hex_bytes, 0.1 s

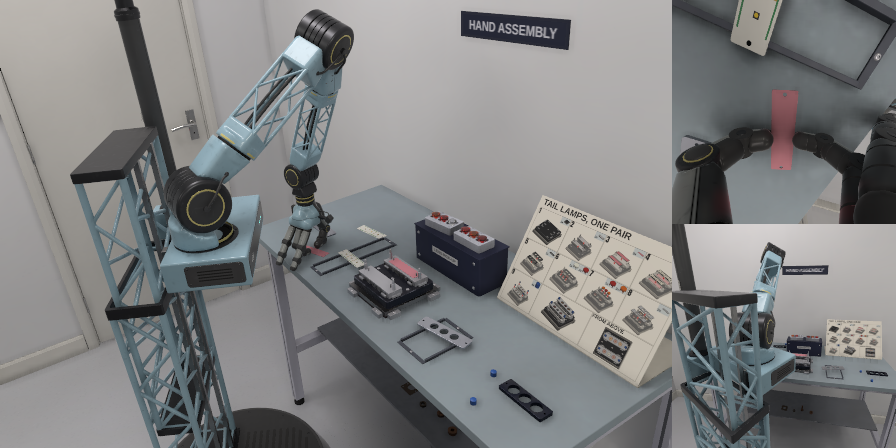R -172 933 1643, 1 100 1, -65 1 -76, 22, tips 0 -25 158, 30 121 160, 0 20 160, -30 123 159. Base. Camera 936, -5 46 89, 99 10 0

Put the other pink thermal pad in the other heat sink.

8077FC7F4800800800F418008158068007DE8148007F08078007DE814800800800
